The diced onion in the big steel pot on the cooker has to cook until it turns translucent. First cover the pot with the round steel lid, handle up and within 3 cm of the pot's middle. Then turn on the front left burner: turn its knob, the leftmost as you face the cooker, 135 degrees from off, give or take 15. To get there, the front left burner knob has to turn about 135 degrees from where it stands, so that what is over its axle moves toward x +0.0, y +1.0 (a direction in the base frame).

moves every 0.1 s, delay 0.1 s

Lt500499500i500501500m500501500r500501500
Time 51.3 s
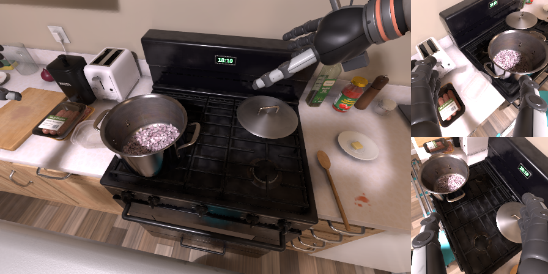C551 R539549340446568550560489579126t500425645i523574647m500574647r477574647e627569295 L385560345557555561562520424126t500576645i523426647m500426647r477426647e356591250

R503505504501499497500t500506500i500494500m500494500r500494500 L497505502501500503500t500494500i500506500m500506500r500506500
R507514511502497493500t500511500i500489500m500489500r500489500 L492513505502499508500t500488500i500512500m500512500r500512500
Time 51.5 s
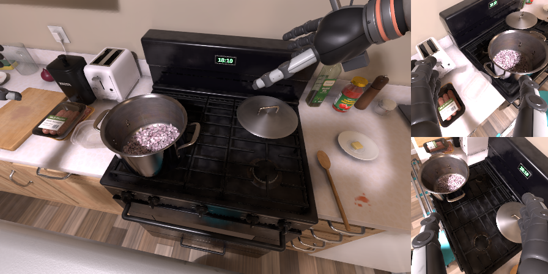C551 R540550341447568551560487579126t500426645i523573647m500573647r477573647e628569295 L384561345556555562562522424126t500574645i523428647m500428647r477428647e356591250

R512523518504496489500t500511500i500489500m500489500r500489500 L488520508504498513500t500488500i500512500m500512500r500512500
R517531523505495486500t500510499i500490499m500490499r500490499 L485524510505498516500t500490500i500511500m500511500r500511500
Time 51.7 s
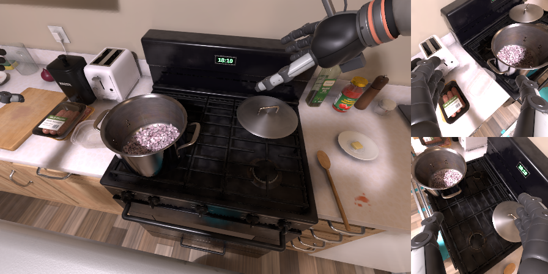C551 R542555344451571551556481581112t500434646i523564647m500564647r477564647e629570294 L381565347550559564560529426112t500566645i523437647m500437647r477437647e356592249

R520536525505495485500t500507499i500489499m500489499r500489499 L484527509505499517500t500493500i500511500m500511500r500511500
R520538524506495485500t500506500i500489500m500489500r500489500 L483528508505499518500t500494500i500511500m500511500r500511500
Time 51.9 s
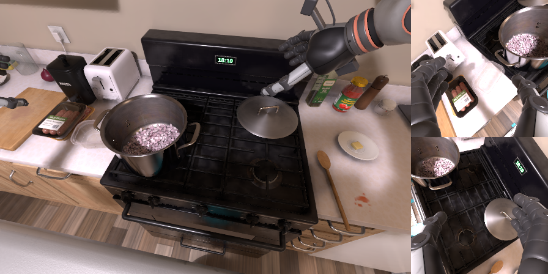C551 R547563350457574552550472582102t500438645i523558647m500558647r477558647e630571292 L378571349542562566556539427102t500562646i523442647m500442647r477442647e357594247

R520539524506495485500t500506500i500488500m500488500r500488500 L482528507506499518500t500494500i500511500m500511500r500511500
R519539524505495486500t500507500i500487500m500487500r500487500 L483528505506500518500t500493500i500511500m500511500r500511500
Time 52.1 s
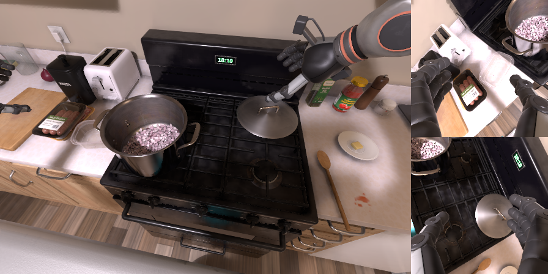C551 R551571355463576553542463582093t500441645i523551647m500551647r477551647e632574289 L373578350533564569551550430092t500559646i523449647m500449647r477449647e358596244

R519540524505496486500t500508500i500488500m500488500r500488500 L484528503507500518500t500492499i500511500m500511500r500511500
R519541524505496486500t500509500i500488500m500488500r500488500 L484528502507501518500t500492499i500511500m500511500r500511500
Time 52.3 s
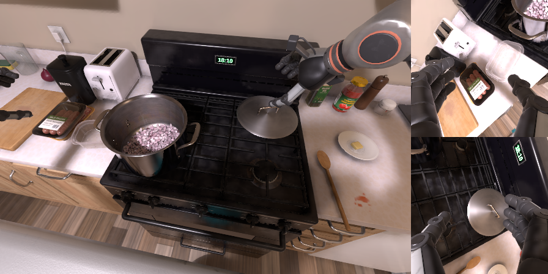C551 R555580361469578555535456582081t500445645i523544646m500544646r477544646e633575288 L370584351525565572543560432082t500555646i523455647m500455647r477455647e360599241

R519541523505495486500t500509499i500488500m500488500r500488500 L485528501507501518500t500491500i500512500m500512500r500512500
R518540523506495486500t500510500i500488500m500488500r500488500e500512494 L486528499507501518500t500490500i500512500m500512500r500512500e512513478
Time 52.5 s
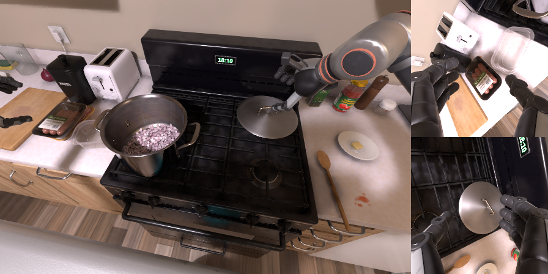C551 R560589366475579557527449582070t500449645i523537647m500537647r477537647e634577286 L366590352517564575533568435071t500550645i523462647m500462647r477462647e363602238

R517541524506495486500t500511500i500488500m500488500r500488500 L487528496507501518500t500490500i500512500m500512500r500512500
R515541525506495485500t500511500i500494500m500494500r500494500 L488528494508502517500t500490500i500511500m500511500r500511500
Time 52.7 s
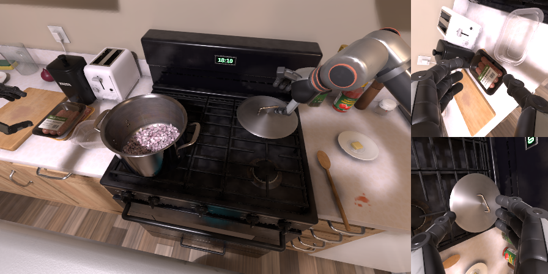C551 R563599372481578559518443580058t500455645i523530647m500530647r477530647e633580285 L363596351509562578522575438059t500545645i523469647m500469647r477469647e366605232

R513540524506496485500t500511500i500495500m500495500r500495500 L490528493508502517500t500490500i500506500m500506500r500506500
R511536523506496486500t500512500i500496500m500496500r500496500 L491527491508502517500t500488500i500504500m500504500r500504500
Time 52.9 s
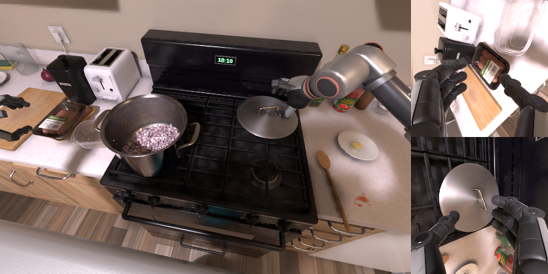C551 R567608377488577562508438578049t500461645i523527647m500527647r477527647e632582285 L361602349503558582511581443048t500540645i523474647m500474647r477474647e370609227

R508531521505495487500t500512500 L493525489508502516500t500488500
R505525518504496488500t500502500i500499500m500499500r500499500 L495523488507502514500t500495500
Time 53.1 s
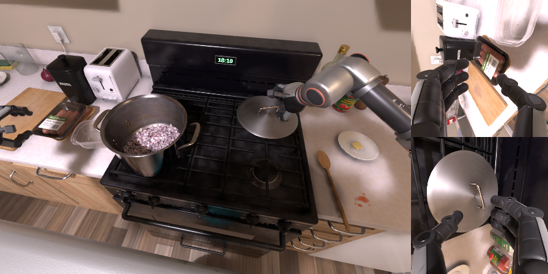C551 R569615382493576564499435576040t500467645i523525647m500525647r477525647e631583286 L359607347498553585500585447041t500534645i523475647m500475647r477475647e376613221

R503519514504497490500t500507498i500495499m500495499r500495499 L497520488506502512500t500494498i500504499m500504499r500504499
R501514512504497492500t500503500i500499500m500499500r500499500 L497516489506502511500t500497500i500501500m500501500r500501500
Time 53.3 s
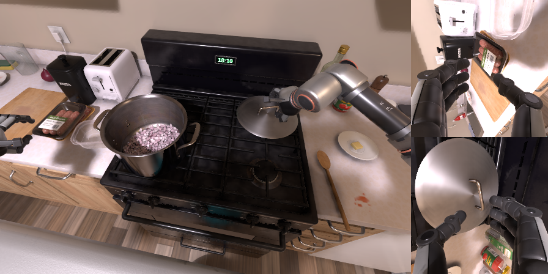C551 R570619385498575567492434574038t500469645i523524646m500524646r477524646e629584287 L358612345494548587491587451037t500531645i523476647m500476647r477476647e381616217

R499508508502498495500t500505499i500498500m500498500r500498500 L499511493504501507500t500495499i500502499m500502499r500502499
R499503503501500498500t500513497i500495499m500495499r500495499 L500505497502500503500t500489498i500505499m500505499r500505499
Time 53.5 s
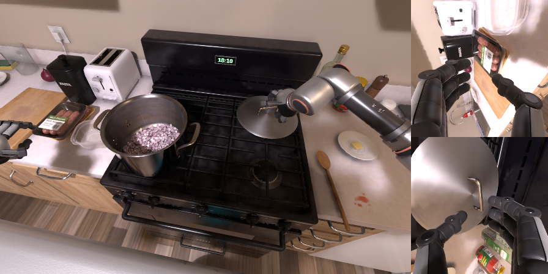C551 R569621387499574568487433573033t500472645i523523646m500523646r477523646e628585288 L358614343492545589485588454034t500528645i523477647m500477647r477477647e384617214

Rt500501500i500501500m500501500r500501500 Lt500499500i500499500m500499500r500499500
Rt500501500 Lt500499500
